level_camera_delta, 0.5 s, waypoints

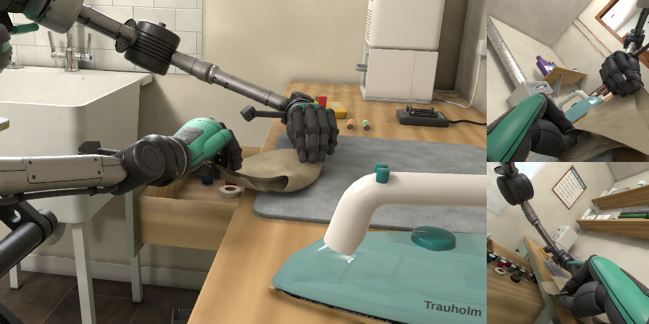R -35 266 808, 36 68 63, 34 -73 59, 0, tips 13 35 125, 17 50 125, 4 50 126, -13 48 122, -27 48 110. L 110 261 850, 3 59 -81, -1 81 59, 0, tips 14 -35 125, 19 -48 125, 4 -49 127, -12 -47 122, -28 -49 109. Camera 471, 1 31 95, 100 -3 0

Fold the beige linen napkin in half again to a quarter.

Rt504525490i502486494m501492496r500499500l500500500 L504500501t503475490i501510496m501509495r500499500l500500500
